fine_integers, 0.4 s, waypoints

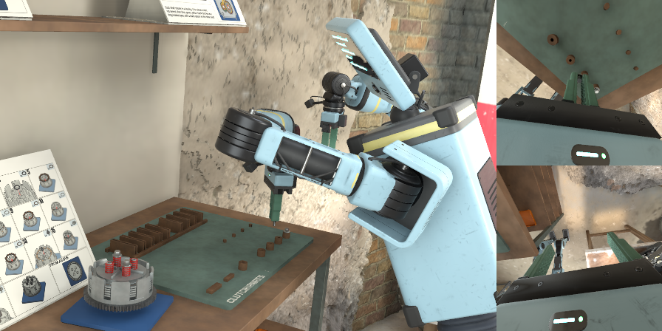R 417 -359 192, 0 1 -100, 11 -99 0, 100. L 384 106 94, 1 0 -100, 63 -78 1, 9. Base. Camera -226 1566 602, 42 -88 -24, -89 -45 9
41684,-35873,19214,-31317,-1751,-12,10020,38417,10560,9438,29591,10425,61,902,0,0,0

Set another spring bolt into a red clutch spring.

41678,-35852,19145,-31326,-1750,22,10020,40418,21815,14546,26261,17218,29,0,0,4,-1
